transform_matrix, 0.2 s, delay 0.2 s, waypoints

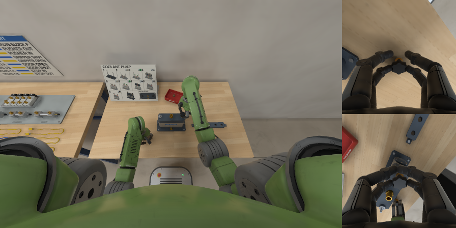R 482 -94 186, 0 0 -100, -89 -45 0, 0, tips 19 -10 141, 18 3 139, -18 24 146, -18 -21 145. L 352 180 33, 0 0 -100, -65 76 0, 22, tips 19 19 146, 18 -19 146, -18 -22 147, -18 22 147. Base. Head 0 60. Camera 100 -1 831, 50 0 -87, 0 -100 0
right matrix: 0.455 -0.891 0.001 0.482 -0.891 -0.455 -0.004 -0.094 0.005 0.001 -1.000 0.186; gripper: 0.000; thumb: 0.019 -0.010 0.141; index: 0.018 0.003 0.139; middle: -0.018 0.024 0.146; ring: -0.018 -0.021 0.145
left matrix: -0.764 -0.646 -0.003 0.352 -0.646 0.764 -0.002 0.180 0.004 0.000 -1.000 0.033; gripper: 0.022; thumb: 0.019 0.019 0.146; index: 0.018 -0.019 0.146; middle: -0.018 -0.022 0.147; ring: -0.018 0.022 0.147
base: 0.000 0.000 0.000
head: -0.001 1.046

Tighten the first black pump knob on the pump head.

right matrix: 0.202 -0.979 -0.001 0.477 -0.979 -0.202 -0.004 -0.095 0.004 0.002 -1.000 0.186; thumb: 0.019 -0.008 0.141; index: 0.018 0.002 0.139; middle: -0.018 0.000 0.137; ring: -0.018 0.001 0.136
left matrix: -0.768 -0.640 0.004 0.351 -0.640 0.768 -0.002 0.181 -0.002 -0.004 -1.000 0.033; thumb: 0.019 0.019 0.147; index: 0.018 -0.019 0.147; middle: -0.018 0.016 0.127; ring: -0.018 -0.015 0.127
head: 0.000 1.044
